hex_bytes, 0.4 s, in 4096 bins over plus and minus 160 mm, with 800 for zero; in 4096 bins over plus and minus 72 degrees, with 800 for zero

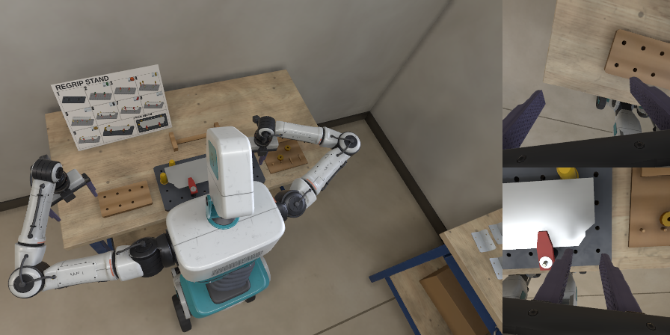R 199 1218 707, -1 100 0, 98 1 17, 41. L -444 1159 446, 0 100 1, 71 -1 70, 128. Base. Camera 1328, 13 87 48, 99 -15 0

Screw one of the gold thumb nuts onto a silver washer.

9A9B6F81B7FE7FD7E8B49800800800800800800005800800800
